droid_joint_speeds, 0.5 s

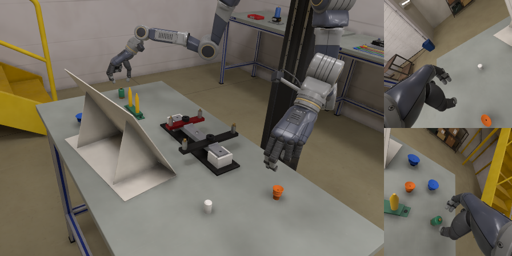R joints 63 24 -23 72 26 -61 -29, 460 -519 92, 0 0 -100, 96 -28 0, 47, tips 15 16 124, 24 78 125, 6 78 125, -10 40 66, -22 40 59. L joints 70 12 -37 109 18 -82 -15, 421 397 195, 0 0 -100, -97 -24 0, 44, tips 15 -17 124, 23 -76 126, 6 -76 125, -10 -40 66, -21 -39 59. Torso joints 770. Base. Camera 962 792 635, -50 -71 -50, -83 55 5

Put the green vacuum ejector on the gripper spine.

[-0.04, -0.03, 0.01, -0.30, 0.06, 0.31, -0.13, 0.51, 0.000, 0.000, 0.000, 0.000, 0.000, 0.000, 0.000, 0.000, 0.000, 0.000, 0.000, 0.000, 0.000, 0.000, 0.000, 0.00, 0.00, 0.00, 0.00, 0.00, 0.00, 0.00, 0.54, 0.000, 0.000, 0.000, 0.000, 0.000, 0.000, 0.000, 0.000, 0.000, 0.000, 0.000, 0.000, 0.000, 0.000, 0.000, 0.000, 0.000, 0.000, 0.000]
